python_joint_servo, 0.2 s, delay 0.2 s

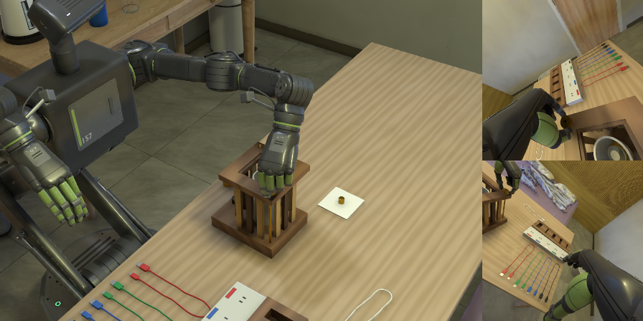R joints 7 116 31 116 -71 79 -143, 369 -327 306, 0 0 -100, 100 0 0, 96, tips 15 -12 123, 21 106 124, 4 106 125, -13 107 122, -28 104 102. L joints 101 4 -68 27 103 -86 -48, 627 24 213, 0 0 -100, -25 97 0, 12, tips 15 -27 124, 15 -65 125, 6 -44 74, -10 -41 66, -21 -39 59. Torso joints 252. Base. Camera 1195 -808 1128, -47 61 -64, 80 59 -3
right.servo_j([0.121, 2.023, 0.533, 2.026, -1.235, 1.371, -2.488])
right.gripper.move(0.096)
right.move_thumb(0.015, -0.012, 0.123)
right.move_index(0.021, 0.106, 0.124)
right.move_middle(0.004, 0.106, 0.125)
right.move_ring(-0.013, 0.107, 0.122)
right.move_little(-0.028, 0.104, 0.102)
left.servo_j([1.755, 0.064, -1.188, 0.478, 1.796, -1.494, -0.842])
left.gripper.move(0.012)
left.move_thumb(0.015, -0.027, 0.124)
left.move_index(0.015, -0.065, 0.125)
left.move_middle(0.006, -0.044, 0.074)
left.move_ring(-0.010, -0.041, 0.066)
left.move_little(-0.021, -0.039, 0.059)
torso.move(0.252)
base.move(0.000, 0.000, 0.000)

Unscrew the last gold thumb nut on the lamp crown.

right.servo_j([0.123, 2.018, 0.529, 2.034, -1.240, 1.369, -2.483])
left.servo_j([1.739, 0.172, -1.254, 0.727, 1.761, -1.375, -0.547])
left.gripper.move(0.000)
left.move_thumb(0.016, -0.037, 0.123)
left.move_index(0.016, -0.057, 0.123)
left.move_middle(0.006, -0.044, 0.069)
left.move_ring(-0.010, -0.040, 0.060)
left.move_little(-0.020, -0.040, 0.055)
torso.move(0.255)
